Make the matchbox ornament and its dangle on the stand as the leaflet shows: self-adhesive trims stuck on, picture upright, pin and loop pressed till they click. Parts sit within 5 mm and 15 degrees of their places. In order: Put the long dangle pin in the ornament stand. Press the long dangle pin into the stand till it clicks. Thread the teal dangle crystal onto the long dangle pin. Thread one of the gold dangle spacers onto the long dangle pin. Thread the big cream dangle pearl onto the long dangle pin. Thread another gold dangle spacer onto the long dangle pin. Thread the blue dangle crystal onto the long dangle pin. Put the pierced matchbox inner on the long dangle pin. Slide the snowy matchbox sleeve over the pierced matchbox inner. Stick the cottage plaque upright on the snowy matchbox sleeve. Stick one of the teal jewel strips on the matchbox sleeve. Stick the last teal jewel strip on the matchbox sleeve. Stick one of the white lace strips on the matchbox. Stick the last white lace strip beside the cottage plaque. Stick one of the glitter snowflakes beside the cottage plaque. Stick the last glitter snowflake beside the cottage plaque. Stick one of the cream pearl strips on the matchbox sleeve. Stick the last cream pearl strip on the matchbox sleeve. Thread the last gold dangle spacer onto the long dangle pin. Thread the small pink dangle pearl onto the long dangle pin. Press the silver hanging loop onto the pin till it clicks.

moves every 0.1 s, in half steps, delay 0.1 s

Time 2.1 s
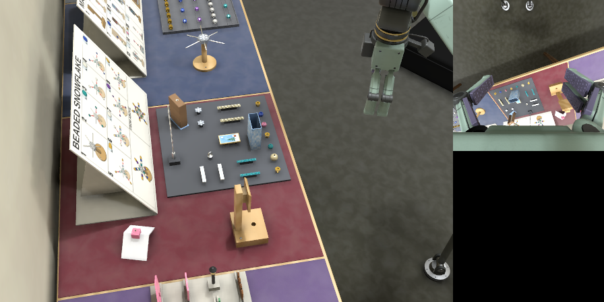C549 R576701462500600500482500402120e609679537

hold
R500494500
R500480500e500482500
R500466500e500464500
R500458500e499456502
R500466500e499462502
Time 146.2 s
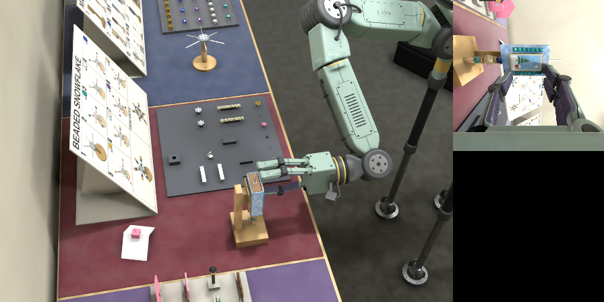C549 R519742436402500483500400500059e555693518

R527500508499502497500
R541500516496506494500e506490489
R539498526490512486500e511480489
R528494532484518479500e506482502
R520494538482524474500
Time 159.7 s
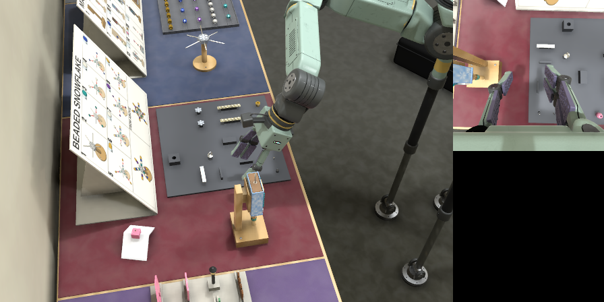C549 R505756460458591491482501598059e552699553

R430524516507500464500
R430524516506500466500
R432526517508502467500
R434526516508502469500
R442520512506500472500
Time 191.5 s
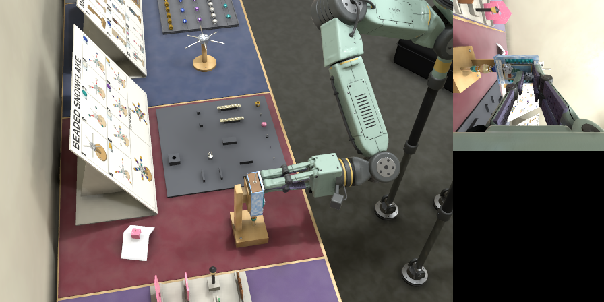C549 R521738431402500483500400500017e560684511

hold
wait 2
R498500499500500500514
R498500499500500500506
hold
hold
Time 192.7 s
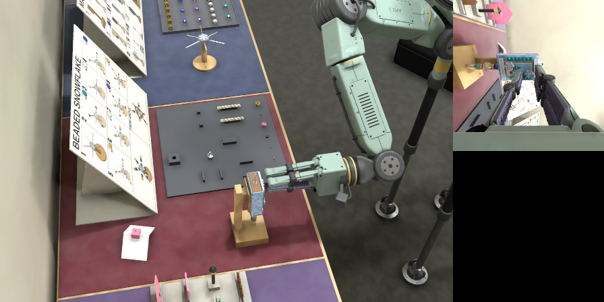C549 R526739433402503483497400500023e560683512

R515512534504500472540e492486550
R504516540506500466540e482498570
R500518540508500462540e476514581
R500518539507500464535e475526583
R500518540505500464500e478534581
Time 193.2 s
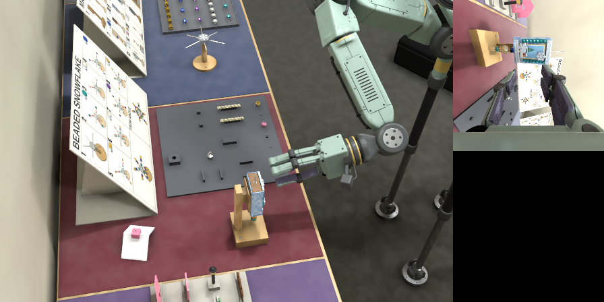C549 R528742443407532484468405494057e556684529

R498518544505500464500e480540582
R493516547505500464500e487534579
R491518552507500464500e496522580
R487518557507500464500
R483520562505500464500
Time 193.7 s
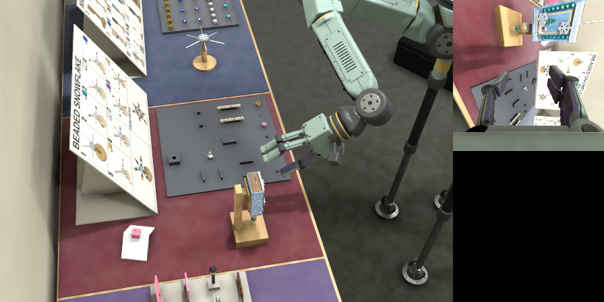C549 R526747455422561486440421489074e553691550

R476522570506500462500
R472524575506500462500
R468526580507500464500
R464526583507500464500
R460526588507500464500
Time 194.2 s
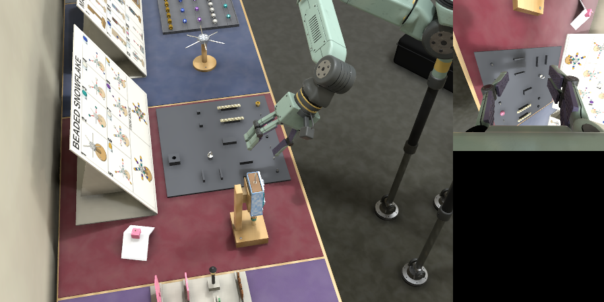C549 R519753475447584491417446485074e558695571

R459526591505502464500
R459526591505502464500
R459526591508500462500
R460524590508500462500e510510523
R460524588507500464500e504512512
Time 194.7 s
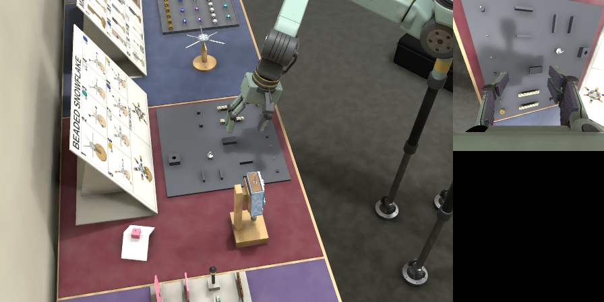C549 R508760499479598496404478483074e562701583

R464522585506500468500
R469520570506500472500
R479514550505500481500
R488508525504500491500
R496502511501500496500
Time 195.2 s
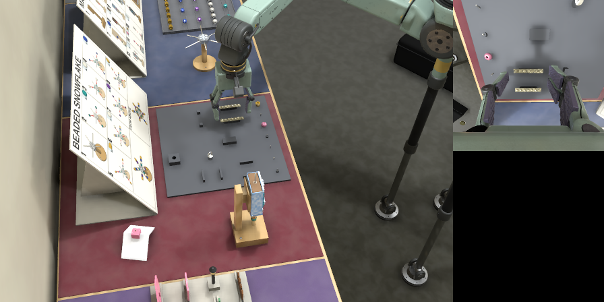C549 R501764515500600499402500482074e561705583

hold
hold
hold
hold
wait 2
R500508500
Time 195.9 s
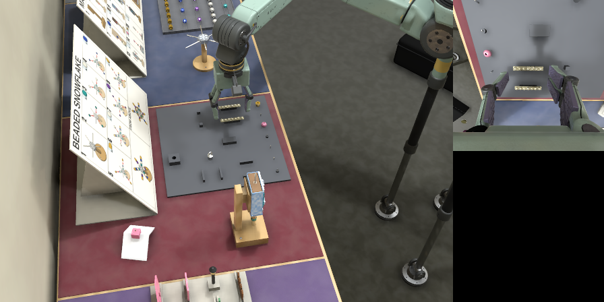C549 R501764515500600500402500483074e561704583

R500516500
R500522500
R501522498
R501518498
R500510500
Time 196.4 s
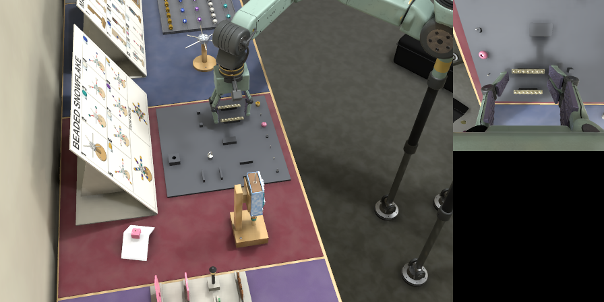C549 R501769515500600500402500483074e561707583

hold
R500500500
hold
R500500500500500500486
hold
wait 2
